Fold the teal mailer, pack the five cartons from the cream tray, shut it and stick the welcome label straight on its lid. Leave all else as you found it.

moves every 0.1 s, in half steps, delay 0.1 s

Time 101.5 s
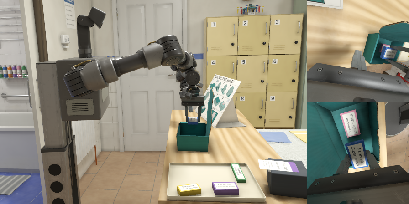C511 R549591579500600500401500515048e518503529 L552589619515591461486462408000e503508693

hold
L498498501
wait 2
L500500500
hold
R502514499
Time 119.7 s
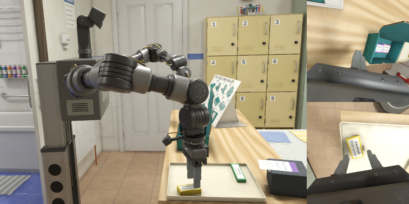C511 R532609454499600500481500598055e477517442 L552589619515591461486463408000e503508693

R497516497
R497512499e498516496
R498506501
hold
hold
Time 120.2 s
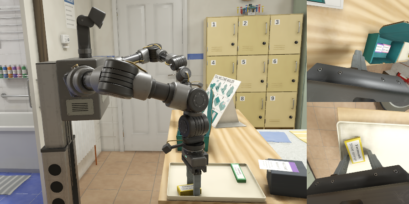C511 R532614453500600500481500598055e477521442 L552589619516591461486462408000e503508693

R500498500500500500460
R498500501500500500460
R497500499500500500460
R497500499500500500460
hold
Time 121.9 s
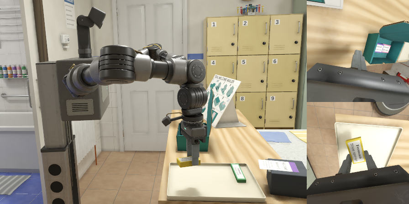C511 R533592468500600500474500597038e479508445 L552589619515591461486462408000e503508693

R504488610501444502500e544476539
R505488614500428500500e551474549
R507488618500420500500e553474555
R507488622502418499500e555474563
R506490625503418501500e556474571
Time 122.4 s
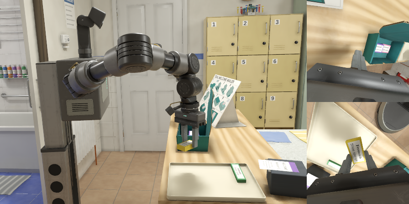C511 R534589497500600499423501564038e491502458 L552589619515591461486463408000e503508693

R507494622501424502500
R510496619500434500500
R510498614502450499500
R513498612502466499500
R518502617500484500500e549492599
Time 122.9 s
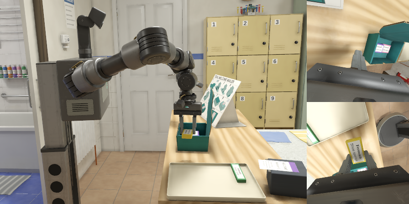C511 R536588524500600500402500519038e503498474 L552589619515591461486463408000e503508693

R525506623500494500500e549498609
R534510625e545504614
R537512617e537512611
R536512600e527512600
R528508577
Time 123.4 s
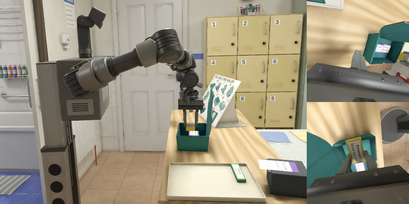C511 R543590554499600499401500515038e514498502 L552590619515591461486462408000e503508693

R515502544
hold
R500500500
hold
hold
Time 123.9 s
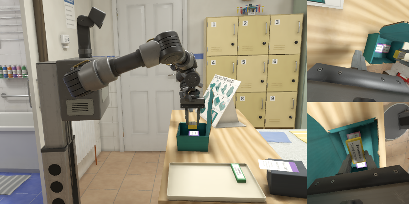C511 R546591562500600500401500515038e517500513 L552589619515591461486463408000e503508693

hold
R499500498
R499500494
R498500490
R499504492
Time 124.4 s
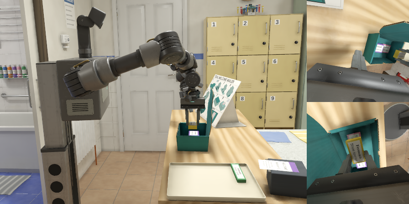C511 R546591562500600500401500515038e517500512 L552589619515591461486462408000e503508693

R502518495
R507536497
R507552497
R507562497
R503560497
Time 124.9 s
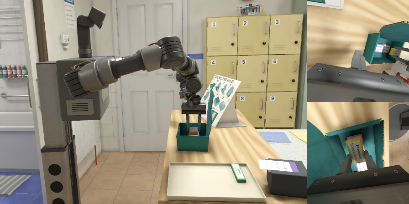C511 R547599560500600500401500515038e518505512 L552589619515591461486462408000e503508693

R500552500
R498538501
R498526501500500500514
R500512500
hold
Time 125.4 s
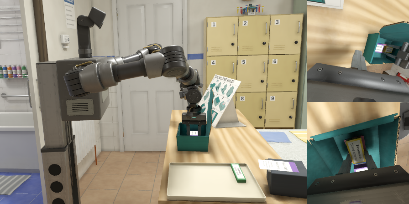C511 R547610560500600500401500515038e520513512 L552589619515591461486462408000e503508693

hold
R500500500
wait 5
R497500499
hold
hold
hold
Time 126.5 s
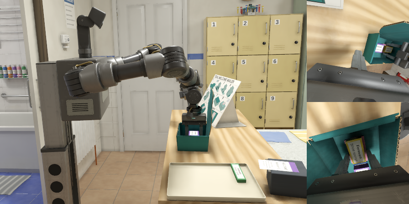C511 R547610560500600500401500515052e520513512 L552589619515591461486462408000e503508693

R499478498
R499456498e491464495
R497436499e488452492
R493434499e486450493
R493438499
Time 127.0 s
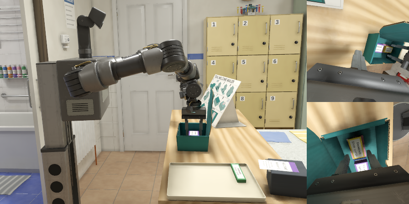C511 R547601560500600500401500515052e519508512 L552589619515591461486462408000e503508693

R492448493
R486460473
R476472447
R467480416
R463482394
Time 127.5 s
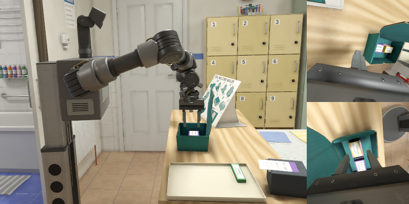C511 R543590553500600500401500515052e515499505 L552589619515591460486462408000e503508693

R463486379e455486386
R466490377e448488390
R477496381
R490498390
R506500392
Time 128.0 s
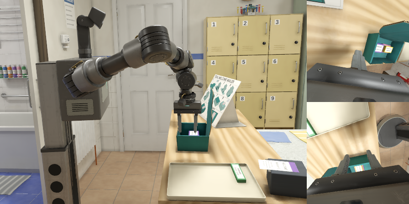C511 R535588520500600500401500515052e502497473 L552589619515591461486462408000e503508693

R519500391
R528500402e470506457
R539498417500500500495e481500478
R564500432499498498500
R591506439499496498500
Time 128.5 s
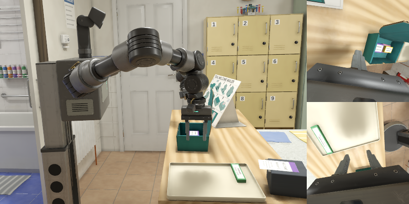C511 R542588498500600501401499514052e496499464 L552589619516591461486463408000e503508693

R614518446497494499500
R624530453498494501500
R609540464
R585546470499498498500
R561548475
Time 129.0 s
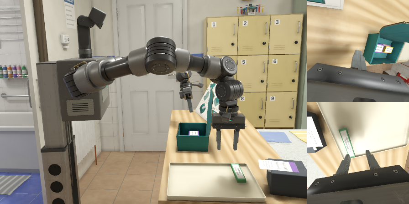C511 R569594486499600500401499511047e508506478 L553590619515591461486463408000e503508693

R545542478e536562550
R527528488
hold
hold
R499498503499500498500
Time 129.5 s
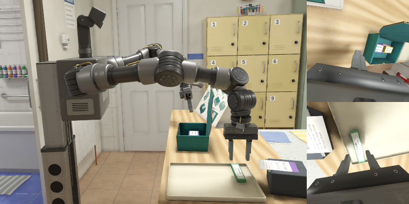C511 R577601482499600500401499510047e516518490 L552589619515591461486463408000e503508693

hold
hold
hold
R500500500
R499502498
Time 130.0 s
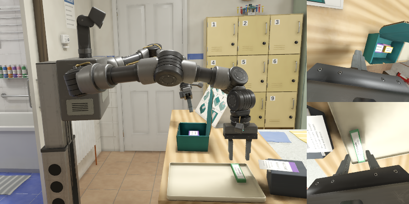C511 R577601483500600500401500510047e515517489 L552589619515591461486462408000e503508693

R497516497
R496532495500498500500
R496546495
R498550496e503538497
R499542498e502538504
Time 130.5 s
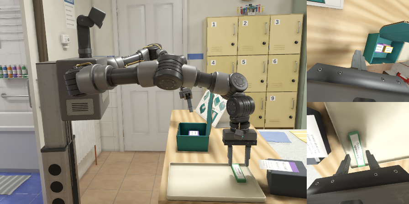C511 R576608482500600500400500509047e516521488 L552589619515591461486462408000e503508693

R500528500
R499516503
R497510503
hold
R500502500
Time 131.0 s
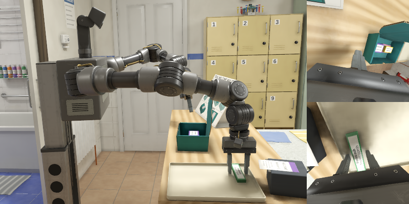C511 R576614482500600500400500509047e516527488 L552589619515591461486462408000e503508693

hold
R500500500500500500460
R500500500500500500460
R500500500500500500460
R500500500500500500467
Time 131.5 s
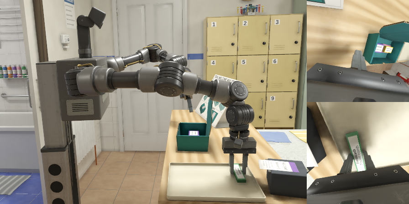C511 R576614482500600500400500509029e516527488 L552589619515591461486462408000e503508693

hold
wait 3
R500486500
R500472500
R500454500
R493444503
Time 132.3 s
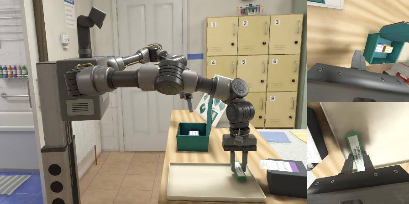C511 R577611482500600500400500509028e516525488 L552589619515591461486462408000e503508693

R473420512
R444404523
R424418530e446426424
R411448531e441438428
R402472535e444458433
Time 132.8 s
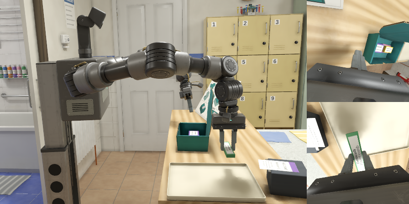C511 R565592486501600499400501509028e508510476 L552589619515591461486462408000e503508693

R398482542e446472439
R407490546e457474458
R420496551e473478479
R438498563e493484499
R453498576501504502500
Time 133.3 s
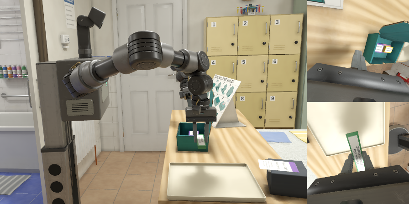C511 R543588497501600499400501509028e496501463 L552589619515591461486462408000e503508693

R466496594501506502500
R472496607501506502500
R484498619501504502500
R494502623501504502500e549490585
R513504626e552492601
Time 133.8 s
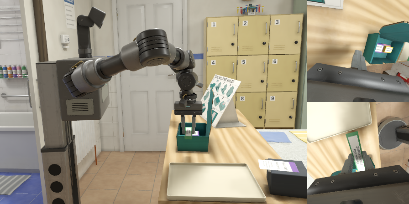C511 R536588526500600499401500514028e505499478 L552589619515591461486463408000e503508693

R527508633e552500615
R538514638e550510626
R543518639e543514634
R537514626
R529510603
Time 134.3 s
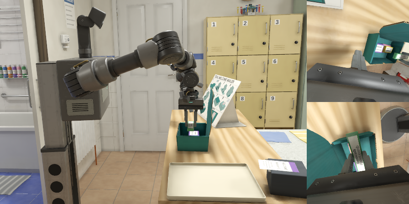C511 R544590557499600499401499514028e515500503 L552589619515591461486462408000e503508693

R516504561
hold
hold
R500500496
hold
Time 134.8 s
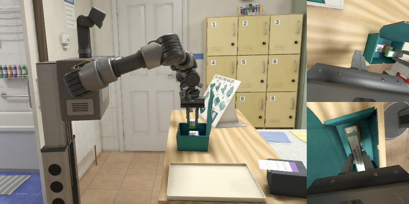C511 R547591568500600500401500514028e518502517 L552589619515591461486463408000e503508693

R503508501
R506526499
R509540496
R509546496
R505544498
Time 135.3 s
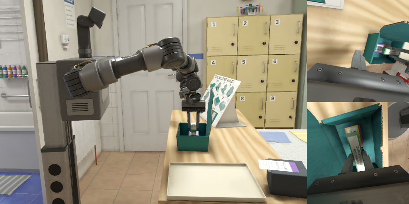C511 R548597567500600500401500514028e519505518 L552589619515591461486462408000e503508693

R503538501
R499528503
R498522501
R499514498500500500515
R499508498500500500514
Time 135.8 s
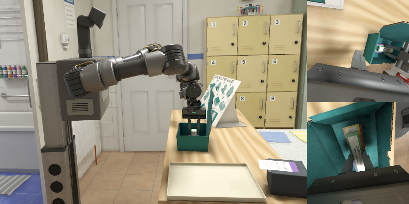C511 R548605568500600500401500514028e520512519 L552589619515591461486462408000e503508693

hold
hold
R501498502
hold
hold
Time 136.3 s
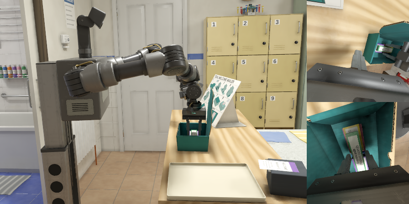C511 R548606568500600500401500514042e520512519 L552589619515591461486462408000e503508693

hold
R497484497
R494466496
R492452497
R490450498e490462492
R494452496e489462494
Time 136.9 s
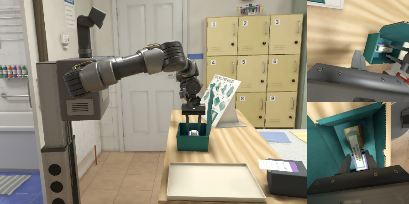C511 R547599567500600500401500514042e520509517 L552589619515591461486462408000e503508693

R497460497
R499478498
R500492500
hold
hold
R487490471 L462486517508484507500
